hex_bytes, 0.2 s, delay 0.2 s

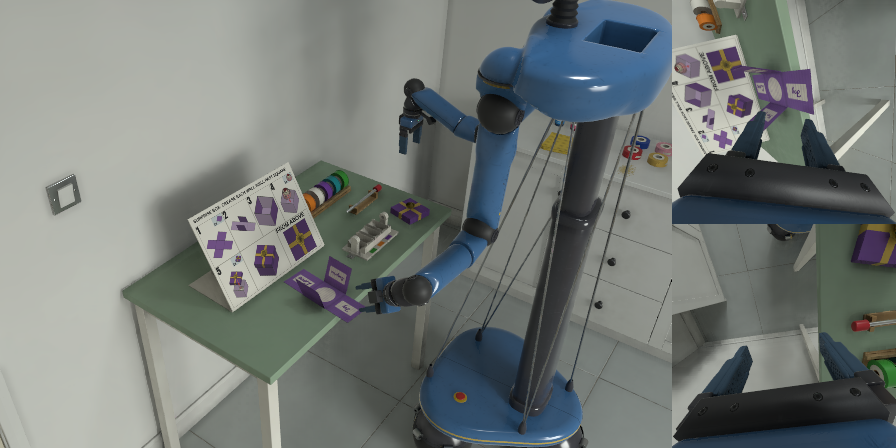R 286 1213 2256, 0 100 0, -56 0 -83, 94. L 88 1259 1445, -57 60 56, 17 75 -64, 51. Base. Camera 1356, 1 57 82, 100 -1 0

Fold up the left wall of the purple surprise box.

80080080080080080000085B88D81F8E07C86BB92A800800800
